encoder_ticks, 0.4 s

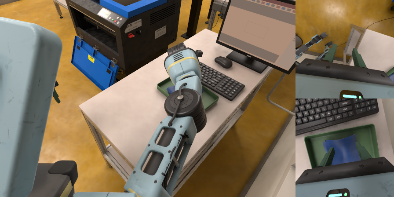R joints -46 146 63 40 85 -76 55, 713 -516 69, 15 -42 -89, -75 -63 18, 67. L joints 147 20 -99 96 -69 88 -58, 499 51 162, 0 1 -100, 74 -67 0, 49. Torso joints 279. Camera 90 -320 663, 66 1 -75, 1 -100 -1
1523,3712,2769,2498,3018,1187,2679,67,3724,2274,927,3135,1259,3046,1383,49,279

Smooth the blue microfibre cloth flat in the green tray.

1499,3712,2766,2500,3017,1210,2692,67,3724,2274,927,3136,1259,3046,1384,49,279
